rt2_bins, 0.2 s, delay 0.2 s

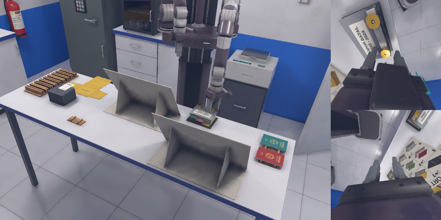R 309 -83 322, 0 0 -100, 95 31 0, 36. L 472 152 77, 0 0 -100, -67 74 0, 50. Base. Camera 1777 79 915, -82 -13 -56, -17 98 3

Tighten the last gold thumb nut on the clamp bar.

0 128 128 128 128 128 128 157 128 128 134 128 128 128 118 128 128 128
